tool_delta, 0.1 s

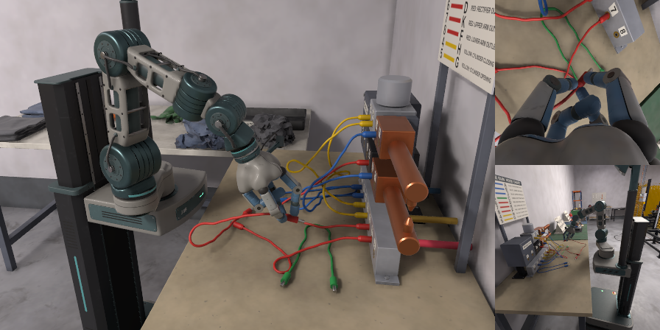R 65 470 849, 44 90 1, 1 1 -100, 2, tips 0 -12 158, 28 0 159, 0 9 156, 23 0 98. Base. Camera 601, -1 38 93, 100 2 0

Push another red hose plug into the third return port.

R526508538495515507498t500513493i500500500m500483490r500500501 B500500500
